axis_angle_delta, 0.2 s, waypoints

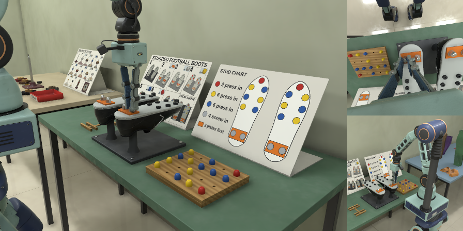R 395 1 172, 0 0 -100, -18 98 0, 14. Base. Camera -37 -772 404, 58 76 -30, 79 -61 0

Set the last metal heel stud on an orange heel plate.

position: 0.1 0.0 0.0; rotation: 0.37 0.38 0.84 0.5; gripper: 2.5
base: 0.0 0.1 0.0
